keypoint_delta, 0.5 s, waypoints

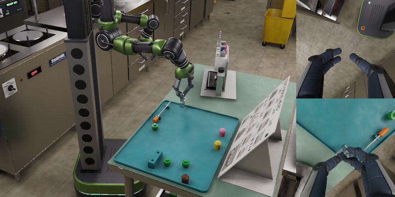R 158 774 1332, -5 99 -9, -92 -8 -37, 0, tips 0 -7 144, 12 11 147, -12 0 144. L 4 862 1946, 19 98 1, -98 19 -2, 20, tips 0 19 145, 12 -18 147, -12 -18 147. Base. Camera 1772, 0 51 86, 100 0 0

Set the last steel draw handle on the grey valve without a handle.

R495481534573483471582487458t500514492i500482493m500493497 L500500500496501500504499500t500500500i500500500m500500500 B500500500
